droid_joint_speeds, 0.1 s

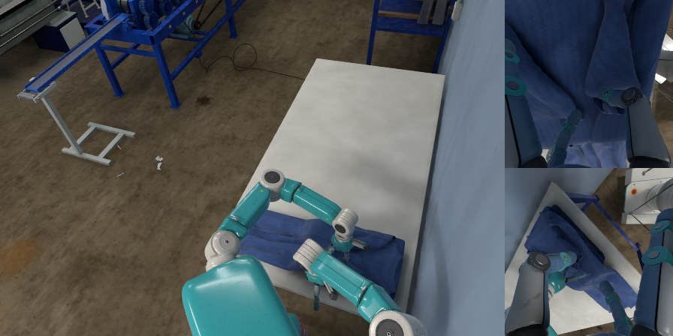R joints 128 21 -82 105 -73 76 158, 298 77 317, 28 4 -96, -64 75 -16, 45, tips 0 -29 123, 93 0 111, 0 29 123, -96 0 109. L joints 71 54 -71 102 -96 84 -40, 460 219 117, 0 -1 -100, -20 -98 1, 32, tips 0 23 123, 96 0 108, 0 -22 123, -97 0 108. Torso joints 462. Base. Camera -13 -364 1425, 20 65 -74, 91 -40 -11

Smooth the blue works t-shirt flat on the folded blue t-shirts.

[0.00, 0.00, 0.00, -0.01, 0.00, 0.00, 0.00, 0.64, 0.000, 0.000, 0.000, 0.000, 0.000, 0.000, 0.000, 0.000, 0.000, 0.000, 0.000, 0.000, -0.03, -0.02, -0.02, -0.01, -0.04, -0.03, 0.00, 0.75, 0.000, 0.000, 0.000, 0.000, 0.000, 0.000, 0.000, 0.000, 0.000, 0.000, 0.000, 0.000, 0.000, 0.000, 0.000, 0.00]
